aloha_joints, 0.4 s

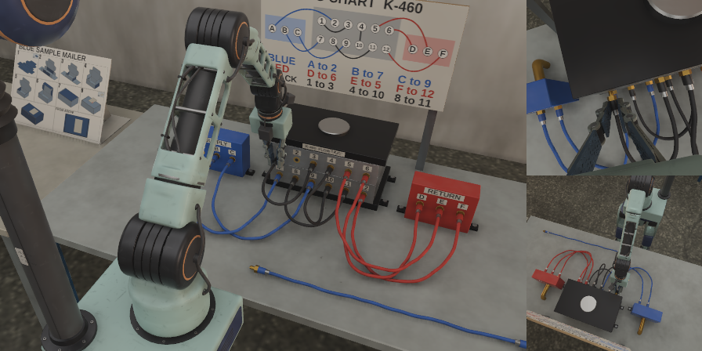R joints -3 41 1 93 -3 32 7, 638 31 976, 25 0 -97, -2 -100 0, 15. Torso joints 436. Base. Camera -427 -351 1782, 74 29 -61, 37 -93 0
[-0.046, 0.709, 0.018, 1.617, -0.059, 0.561, 0.121, 0.11, 0.436, 0.000, 0.000, 0.000]

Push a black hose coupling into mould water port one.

[-0.041, 0.770, 0.021, 1.505, -0.057, 0.608, 0.112, 0.00, 0.436, 0.000, 0.000, 0.000]
